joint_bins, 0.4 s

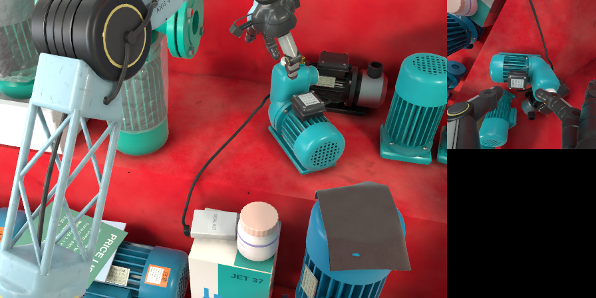R joints 3 33 -16 68 0 66 -51, 858 -230 299, 19 -22 -96, 81 59 2, 58, tips 0 -46 176, 30 120 161, 0 35 177, -30 120 161. Torso joints 249. Camera -143 -318 906, 73 17 -67, 23 -97 0

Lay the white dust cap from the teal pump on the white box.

136 169 139 57 124 159 142 98 128 125 129 128 129 127 128 141 131 128 129 127 127
